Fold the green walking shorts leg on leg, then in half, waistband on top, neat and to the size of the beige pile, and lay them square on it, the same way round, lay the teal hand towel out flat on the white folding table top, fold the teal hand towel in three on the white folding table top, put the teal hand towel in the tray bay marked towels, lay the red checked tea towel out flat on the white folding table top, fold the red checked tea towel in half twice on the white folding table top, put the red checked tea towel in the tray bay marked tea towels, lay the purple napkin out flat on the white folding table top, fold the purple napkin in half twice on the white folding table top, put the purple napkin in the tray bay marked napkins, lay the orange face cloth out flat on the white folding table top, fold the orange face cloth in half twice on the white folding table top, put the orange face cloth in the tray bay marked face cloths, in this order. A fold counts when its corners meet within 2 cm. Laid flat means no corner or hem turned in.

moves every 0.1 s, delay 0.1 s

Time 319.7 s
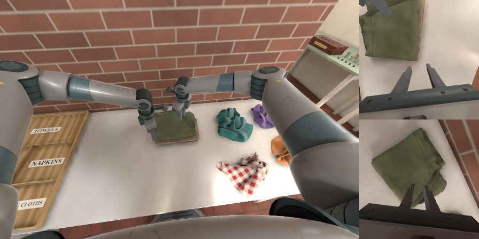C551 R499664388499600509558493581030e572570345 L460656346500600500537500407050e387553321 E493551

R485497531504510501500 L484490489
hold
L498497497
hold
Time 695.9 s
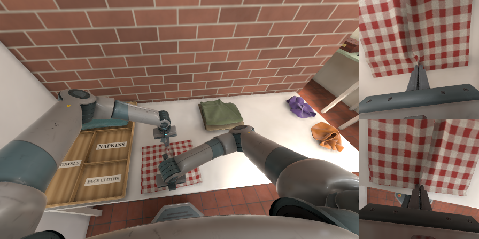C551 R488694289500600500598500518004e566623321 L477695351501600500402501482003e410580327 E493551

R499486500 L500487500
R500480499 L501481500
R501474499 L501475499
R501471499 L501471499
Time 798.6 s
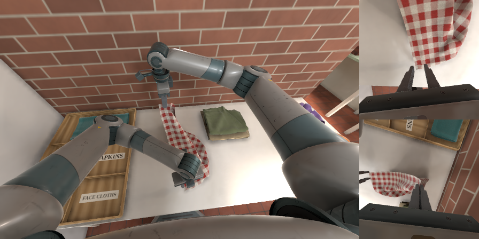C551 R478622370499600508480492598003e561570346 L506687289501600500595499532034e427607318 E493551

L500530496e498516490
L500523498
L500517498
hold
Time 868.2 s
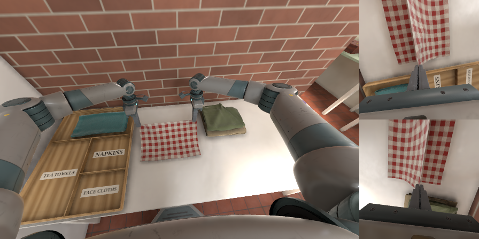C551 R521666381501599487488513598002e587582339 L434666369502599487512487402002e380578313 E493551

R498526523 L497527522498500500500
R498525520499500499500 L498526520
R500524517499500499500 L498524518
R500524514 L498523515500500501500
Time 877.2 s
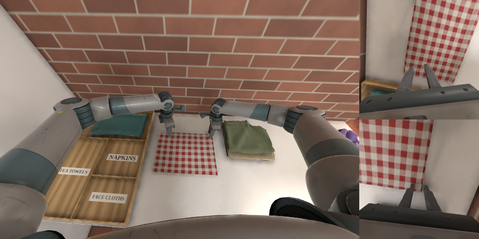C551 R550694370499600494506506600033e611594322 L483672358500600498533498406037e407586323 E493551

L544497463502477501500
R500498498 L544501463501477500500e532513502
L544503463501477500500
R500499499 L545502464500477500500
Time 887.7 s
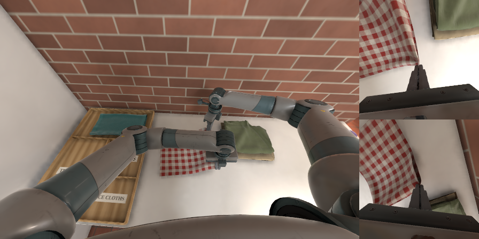C551 R542672366499600493564506577002e611588325 L545671307512599499599488494002e452612314 E493551

R474479499500525498500 L475481499500499499500
R472481498499525498500 L472481499
R470482498499525498500 L470481498
R467483498499524498500e477498514 L467483498500499500500
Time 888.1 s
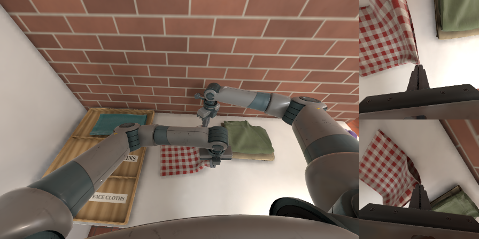C551 R535667366500600492580505560002e607588328 L538666308513599500599487495002e446611316 E493551

R466483498500524498500 L467486499
R466485499500525498500 L466488498499499500500
R465488499500525498500 L465489497499499499500e466495502
R465491500500525498500 L464491496
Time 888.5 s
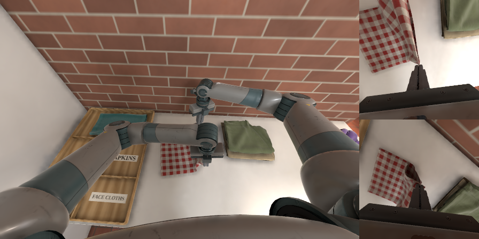C551 R525661366500600492593503537002e600587332 L529661308514599500599486496002e437610317 E493551

R465493499500524498500 L463492497
R464495499500524498500 L463495497
R464496499500525498500 L462497497500499500500
R465498499500525498500 L463499497
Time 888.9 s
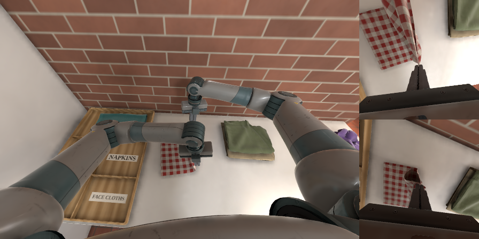C551 R513659366500600491600501508002e589589336 L516659307515599500599485497002e423609316 E493551

R466499500500525498500 L463501496500499499500
R466501500500524498500 L463503497499499499500
R467503500501524498500 L464504497
R470505499501521498500 L469505498
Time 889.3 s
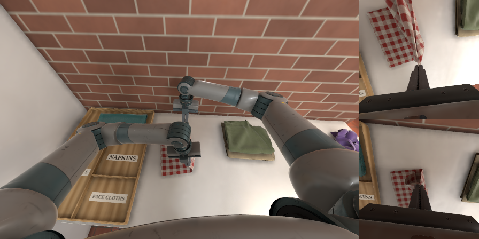C551 R503659366500599490598498481002e579591338 L505659307516599500599484498002e410609313 E493551

R476505498501517499500 L475504498
R485503499 L485503498
R493501499501506500500
hold
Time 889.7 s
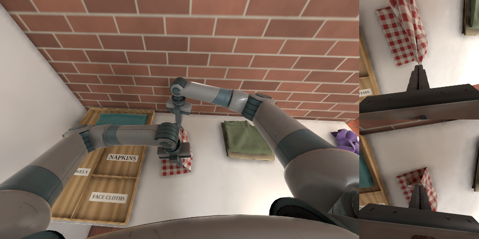C551 R496661365500600490594497465002e575593338 L498660307516599500599484498002e405609311 E493551

R500500500 L500500498
hold
hold
R493501500500504499500 L496502497500499500500
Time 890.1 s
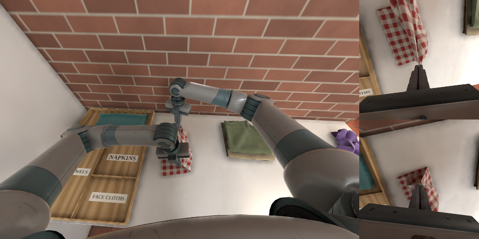C551 R495661365499600490593497463002e574594338 L497660307516599500599484498002e404609311 E493551

R486504501500509499500 L492504497500497500500
R478507500500515498500e475503502 L487506496500496499500
R474509500500520497500 L482508497500495499500
R471511500500522497500 L480511496499495499500
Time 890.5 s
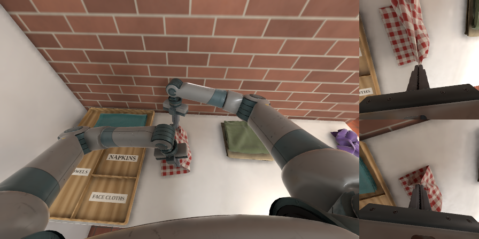C551 R491663365500599489589495454002e570594338 L494662307516599501599484501002e401610310 E493551

R471512500500524497500 L479513496499495499500
R474513501501524497500 L481515497e476502486
R476514502501525497500 L482516497
R478515502501525497500 L483517497500499500500
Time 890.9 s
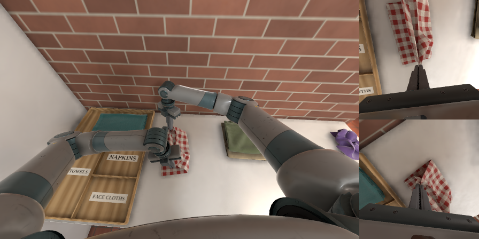C551 R482667365501599488574491433002e560597338 L488666306517599501598483506002e394611305 E493551

R480516501501525497500 L483517496500499499500
R482517501501525497500 L483518496
R483518501502525497500 L484518496499499499500
R485518501502525497500 L485519496499499500500
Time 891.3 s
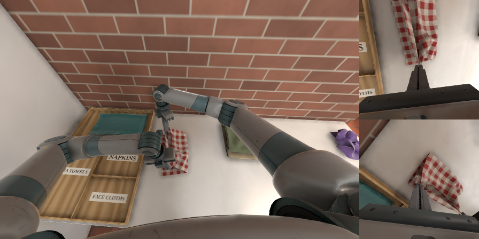C551 R475672365502599487550488414002e550601336 L482672306518598502598482507002e386612299 E493551

R486518501502525497500e480508494 L486520497499498500500
R489519501501525497500e482507494 L488520497
R490519501501524497500 L490520497500499499500
R493517502502521498500 L492518496
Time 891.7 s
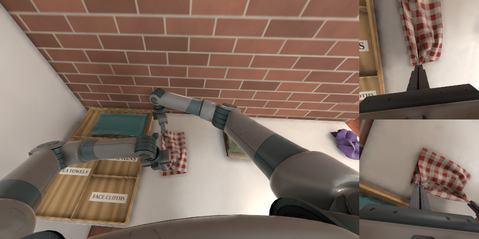C551 R471678365502599486525486404002e545604334 L478678306518598502598482509002e382614294 E493551

R495513502502517498500 L494514496
R498508502502511499500 L497509497
L499505496499500500500
hold
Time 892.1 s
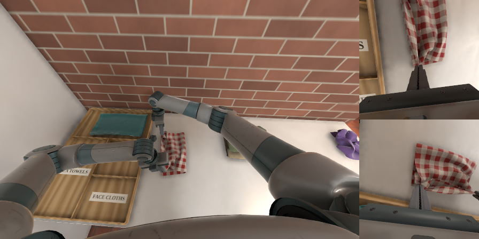C551 R469682365502599486511486402002e542605333 L476681306518598503598481509002e380615292 E493551

hold
hold
L502500497
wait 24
R506490501502496501500 L506490497499500500500
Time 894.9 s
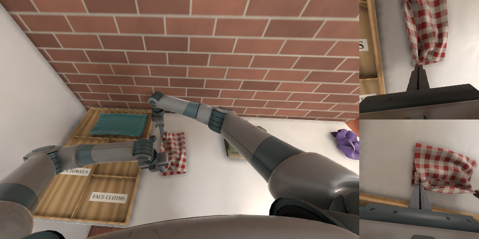C551 R469682365502599487510486401002e542606332 L476682306518598503598482509002e380615292 E493551

R510480502502492501500 L510480498
R515467502502488502500 L516468498499499501500
R520460501502484502500 L521462498499499502500e523489527
R523457502502482502500 L525459499499499502500e529487532
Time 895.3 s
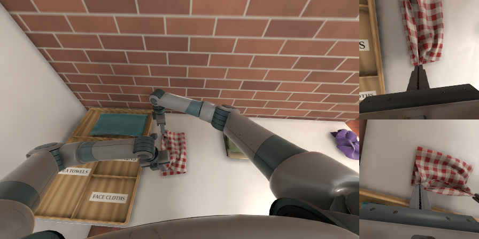C551 R472675365501599488520488403002e548603334 L479674306518598503598482510002e384613296 E493551

R527458504501480502500 L527459500499499502500
R529460505501479502500 L529461501499499502500
R532462506500477503500 L531463501499500503500
R534464505500476503500e534478509 L533465501
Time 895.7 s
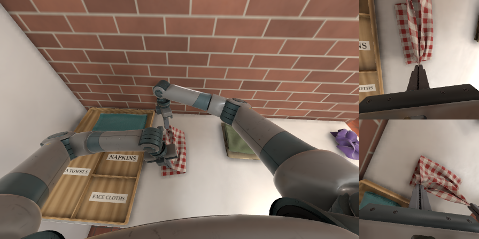C551 R480662366501599489541490409002e557597338 L487662307515599502598484511002e394609306 E493551

R537466503500476503500e535478508 L536466502499500503500
R539469503501476502500 L538470501
R540473503501476502500 L540474501499500502500e547479529
R542478503500475502500 L541481501499500502500e546474529
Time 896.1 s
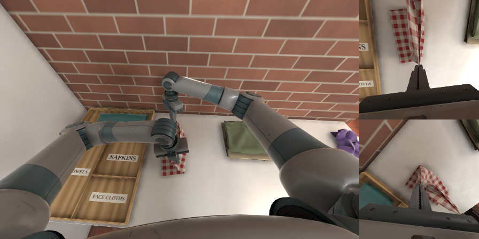C551 R490654367501599490560491420002e565592339 L496654308513599502598487512002e404607313 E493551

R543484504500475502500 L543486502499500502500e547475526
R544491504500475503500 L544492504499500502500e547484518
R544497505500476503500 L545497505499500502500
R546502504500476503500 L546502505500500502500
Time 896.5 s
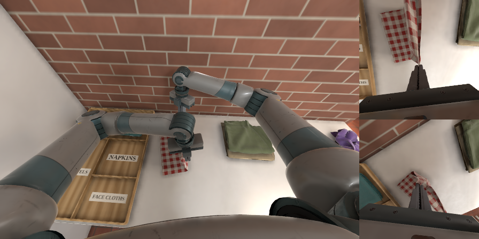C551 R504649369501599489580493441002e580588339 L510650310510600501599490512002e422599322 E493551

R547506504500476502500 L548507504
R548510504500475502500 L548510504500500501500
R546514505500475502500 L547513504500500501500
R543517505500475502500 L543515503
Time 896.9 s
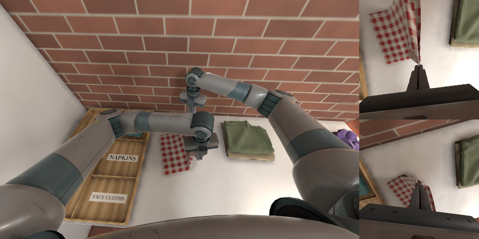C551 R518652370501599489593495463002e591588335 L525653312508600501599492512002e437600323 E493551

R539521505500476503500 L539518502
R536527505500476502500 L533525501
R532533504501477502500 L529531501
R525533502501480502500 L523532501
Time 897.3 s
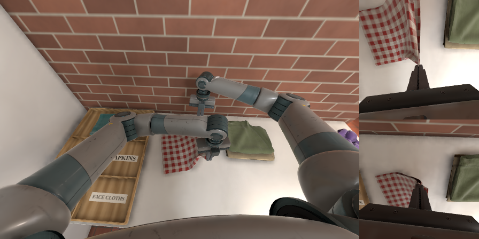C551 R529659372501599489599497485002e597589332 L535659313507600501599493512002e445602321 E493551

R518528501501484502500 L517529501500500498500
R510518499501489501500 L511520500
R504509499
hold
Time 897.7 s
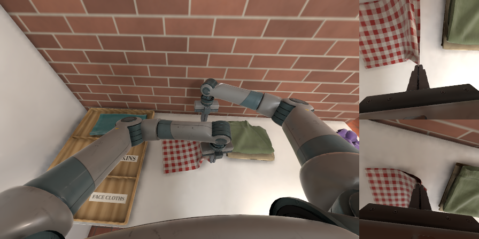C551 R534667372501599489600499502002e601592329 L540667314508600501599492512002e450606318 E493551

hold
hold
hold
R493494503500502500500 L496494502e497494505
R485488507500504499500e486494510 L492488505500499500500
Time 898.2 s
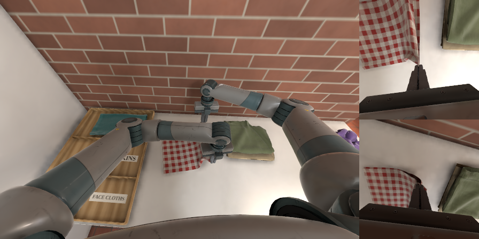C551 R535668372501599490600499503002e602592329 L540668314509600501599491512002e450607318 E493551

R476482511500507499500e477491515 L485482508500497500500
R470479513501509498500 L480479509500496500500
R467480510501512498500 L477480507500496500500
R467482507501515498500 L476482504
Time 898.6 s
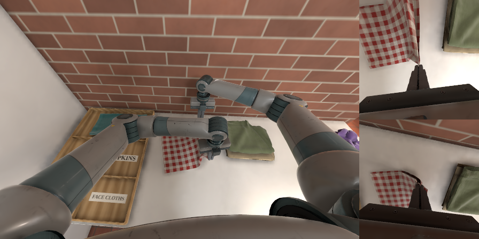C551 R528663375502599489600498496002e596590332 L536663317509600501599491514002e447604320 E493551

R468484502501518498500 L473485499
R469485499501520498500 L472487495499499499500
R470487496502522498500 L470490493
R471489494502523498500 L471492492
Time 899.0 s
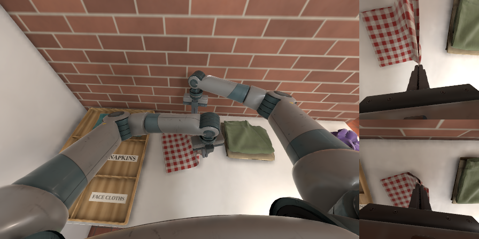C551 R518659376502599489597496477002e588589336 L528658317509600502598490516002e439602321 E493551

R472492494502523498500 L472494493500500499500
R474495494501523498500 L474497493500500499500
R476499495501523498500 L476501494500500498500
R478502494501523498500 L478504493
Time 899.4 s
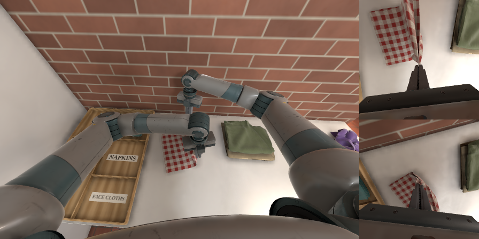C551 R510657375502599489589494454002e583590337 L520657316511599502598489516002e431602321 E493551

R479506495501523497500 L478508493
R479509495501523497500e481508501 L480510493500500499500
R480512496501524497500e481508500 L482513493500500498500e476506493
R481514497501523498500 L484514494
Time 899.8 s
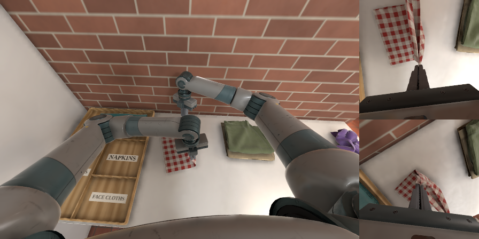C551 R504659373502599489575491434002e577592338 L513659315512599503598488516002e423604319 E493551

R485513498502520498500 L487514494
R489511498502516499500 L490512495
R493507499502511499500 L494509496
R497503499501506500500
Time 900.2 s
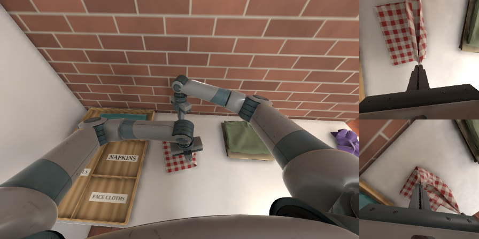C551 R499663372502599489559490420002e572595337 L509663314513599503598486517002e417606317 E493551

hold
hold
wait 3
R495503501501503500500 L498503497499500499500
R490507501501506499500 L495506497499499499500
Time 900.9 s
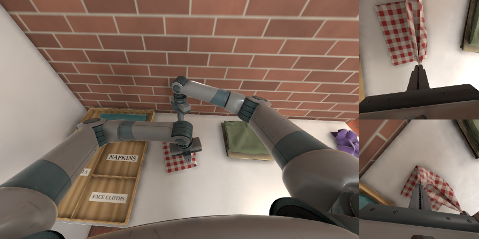C551 R499663372502599489557490418002e572596337 L509664314513599503598487517002e416606317 E493551

R483512502501509499500 L491512497499498499500
R478515501501512498500 L488516497500497499500
R477518500502514498500 L485519497500497499500
R476521499502514498500 L484520497500497498500
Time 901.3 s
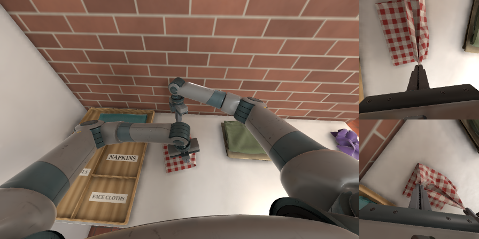C551 R494667372502599488549489414002e565598337 L506668314514599503597486519002e412609314 E493551

R476522498502513499500 L483520496
R476523498502512499500 L483520495500498498500
R476522497501511499500 L482521494
R476522497501511499500 L482522494
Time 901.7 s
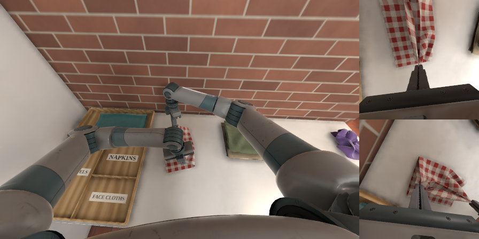C551 R488673372503599488538488408002e559601336 L501673314515599504596484521002e407611311 E493551

R477521497501510499500 L482522493
R478521496501509499500 L482521492499500499500
R481518497501508499500 L483519491
R485514497501506500500 L486515491
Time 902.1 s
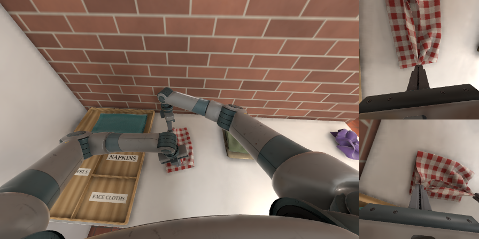C551 R480681370503599487527487405002e549605333 L495681313516599504596483522002e399615305 E493551

R491508498 L491510493
R495504499
hold
hold
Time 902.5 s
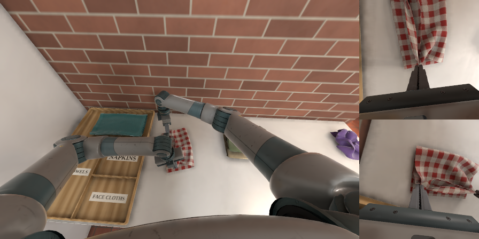C551 R477684370503599487523487404002e546606333 L492684312516599504596483522002e397615303 E493551

L502500496
hold
L501500496
R497501501 L499502495500500499500
R494504500 L496505495500500498500e491499495
R489508499 L493509494500500497500
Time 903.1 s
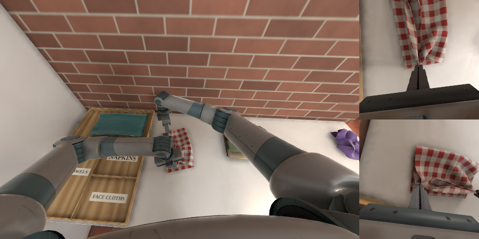C551 R477685370503599487523487404002e546606332 L491684312516599504596483522002e396615303 E493551

R485510498 L490511494500500496500
R483511499501501500500 L487512492500501496500
R484511500 L486512491500501496500
R487509500500501500500 L488511491500501496500
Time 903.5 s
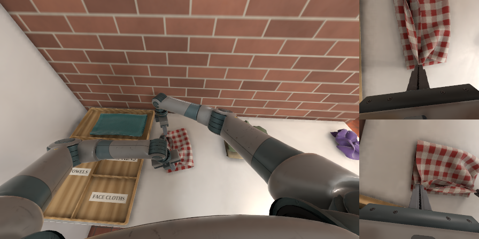C551 R472689369503599486523486404002e539607331 L488688311520598506595479522002e390616298 E493551

R491507501 L490509491
L495506493499500497500
hold
hold
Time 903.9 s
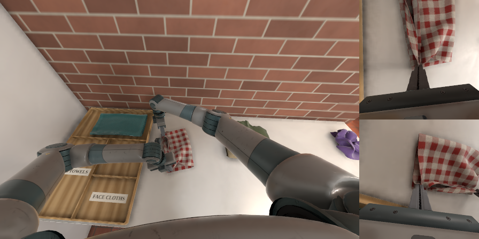C551 R470691369504599485522485404002e536607330 L485690310523597506595476522002e386617295 E493551

hold
hold
R499499505502500500514
R498500510503500501526
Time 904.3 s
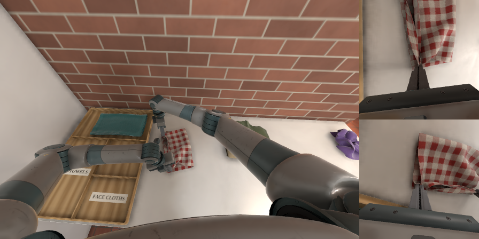C551 R469691369504599485522485404002e535607330 L484691310524597506594476522002e385617294 E493551

R495501518505500501500e488491502
R494502522507500502500
R493499525508500502500
R495495524508500502500
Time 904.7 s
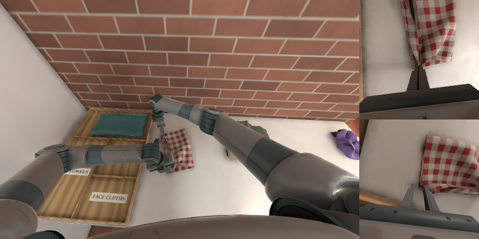C551 R468692374503599490522490403028e533605330 L485691309524597505594476522002e385617294 E493551

R496481517507500502500
R498466510506500501500
R499456506505500501500
R500456503504500501500
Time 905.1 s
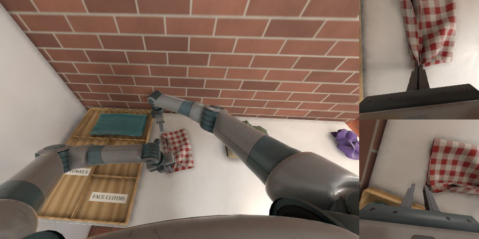C551 R466684380501600498523498403028e534602333 L485691309524597505594475522002e385617294 E493551

R501469501
hold
hold
R501496499
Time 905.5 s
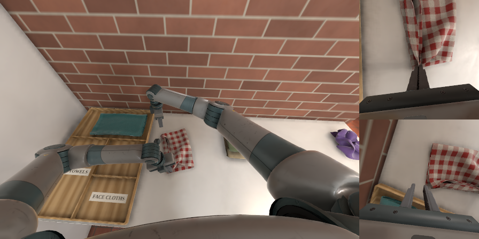C551 R466677381500600500522500403028e537600334 L485691309524597505594476522002e385617294 E493551

hold
hold
hold
hold
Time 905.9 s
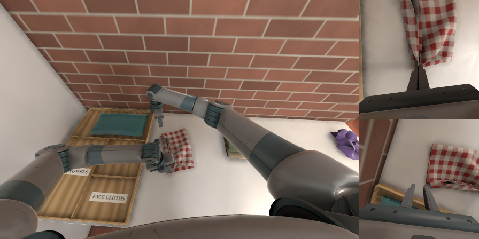C551 R466676381500600500522500403028e537600335 L485691309524597505594476522002e385617294 E493551

hold
hold
R505498497500496500503
R509497496500491501497e510497503 L500499499
R516496495500485501500 L500499499501500499500
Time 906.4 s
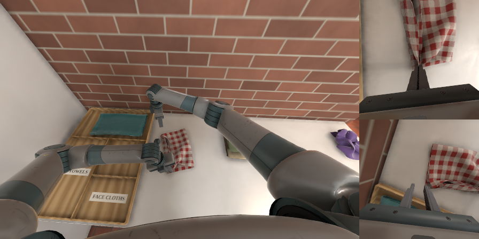C551 R466676381500600500524500403031e538600335 L485691309524597505594475522002e385617294 E493551

R520495494500480501500 L500500500501500498500
R522495493500478501500
R521495492500477501500 L501500500501500498500
R521495491500476501500 L500499500500500498500
